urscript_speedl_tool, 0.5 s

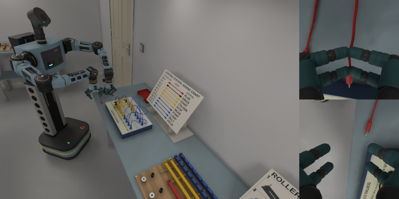R -375 755 1045, 0 100 0, 83 0 56, 57, tips 19 -37 119, 19 36 119, -19 37 119, -19 -36 119. L -292 821 1189, 0 100 0, 69 0 73, 0, tips 19 5 109, 19 -6 109, -19 -6 108, -19 7 108. Base. Camera 862, 5 58 81, 100 -9 0

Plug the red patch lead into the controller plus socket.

speedl(in_tool([0.100, 0.087, 0.009, 0.00, 0.00, 0.00]), a=5) # right
rq_move(125) # right
set_thumb([0.000, 0.000, 0.000]) # right
set_index([0.000, 0.000, 0.000]) # right
set_middle([0.000, 0.000, 0.000]) # right
set_ring([0.000, 0.000, 0.000]) # right
speedl(in_tool([-0.023, 0.144, -0.025, 0.00, 0.00, -0.69]), a=5) # left
rq_move(255) # left
set_thumb([0.000, 0.000, 0.000]) # left
set_index([0.000, 0.003, -0.002]) # left
set_middle([0.000, 0.001, -0.002]) # left
set_ring([0.000, -0.002, -0.002]) # left
set_base([0.000, 0.000, 0.000])
